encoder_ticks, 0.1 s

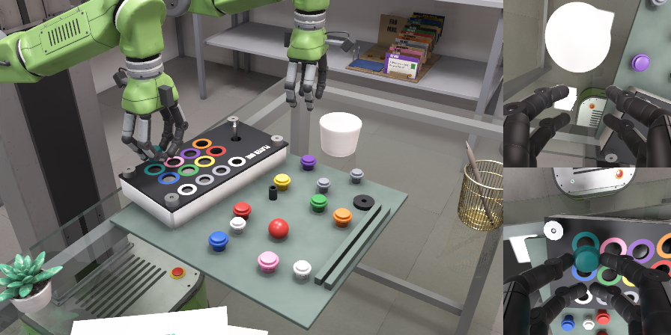R joints -25 -51 87 76 55 -143 -2, 357 -73 100, 4 -1 -100, 11 99 0, 27, tips 19 -22 146, 18 21 146, -18 10 142, -18 -8 142. L joints 4 -20 90 38 126 140 -139, 494 229 119, 0 0 -100, 16 -99 0, 40, tips 19 28 147, 18 -28 147, -18 -28 147, -18 28 147. Torso joints 651. Base. Camera 912 -600 551, -47 69 -55, 84 55 -2
1759,1470,3039,2917,2674,415,2022,27,19,-22,146,18,21,146,-18,10,142,-18,-8,142,2096,1826,3073,2481,3484,3636,468,40,19,28,147,18,-28,147,-18,-28,147,-18,28,147,651,0,0,2048

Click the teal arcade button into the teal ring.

1759,1469,3014,2926,2662,435,2008,12,19,-12,143,18,7,142,-18,9,142,-18,-8,142,2096,1826,3073,2482,3485,3635,469,40,19,28,147,18,-28,147,-18,-27,147,-18,28,147,651,0,0,2048
